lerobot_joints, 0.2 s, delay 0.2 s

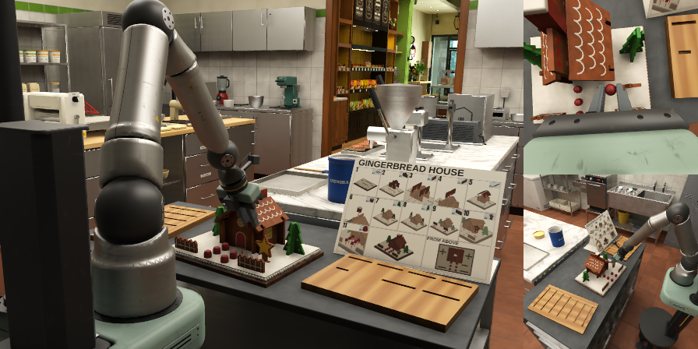R joints -36 28 -28 124 55 3 -34, 551 76 130, 49 -6 -87, -11 -99 0, 20. Torso joints 581. Base. Camera -562 -598 525, 85 49 -20, 50 -87 1
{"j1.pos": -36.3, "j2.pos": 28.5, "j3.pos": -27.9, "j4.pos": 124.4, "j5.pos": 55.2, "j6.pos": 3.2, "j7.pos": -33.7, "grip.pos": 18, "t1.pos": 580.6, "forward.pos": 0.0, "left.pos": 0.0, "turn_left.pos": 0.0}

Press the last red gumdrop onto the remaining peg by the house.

{"j1.pos": -30.3, "j2.pos": 35.6, "j3.pos": -16.0, "j4.pos": 120.5, "j5.pos": 56.1, "j6.pos": -4.0, "j7.pos": -31.2, "grip.pos": 0, "t1.pos": 580.7, "forward.pos": 0.1, "left.pos": -0.2, "turn_left.pos": 0.0}
